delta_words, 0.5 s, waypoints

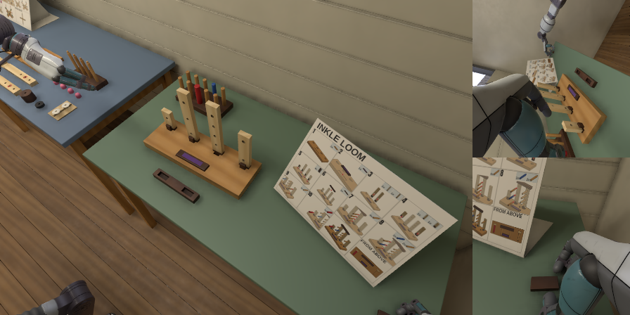R 399 857 65, -31 90 31, 71 0 70, 24, tips 24 27 133, 25 89 135, 9 55 92. L -520 557 719, 44 81 38, -75 10 66, 37, tips 21 -19 153, 21 -97 155, 9 -54 93. Base. Camera 1637, -2 81 59, 100 3 0

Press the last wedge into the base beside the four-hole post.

R down 1 tipright 1 close 10t500505500i501492500m500500500 L down 1t500500500i500500500m500500500 B500500500
